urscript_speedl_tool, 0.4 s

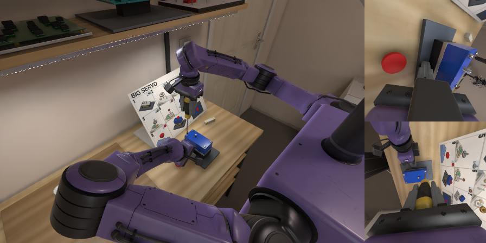R 26 419 522, 0 100 0, -78 0 62, 30. L 49 634 459, 42 77 48, 52 -64 57, 0. Base. Camera 1523, 0 68 73, 100 -1 0

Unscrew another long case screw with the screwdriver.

speedl(in_tool([-0.001, 0.000, -0.001, 0.02, 0.01, 2.14]), a=5) # right
rq_move(200) # right
speedl(in_tool([0.000, 0.000, 0.000, 0.00, 0.00, 0.00]), a=5) # left
rq_move(254) # left
set_base([0.000, 0.000, 0.000])
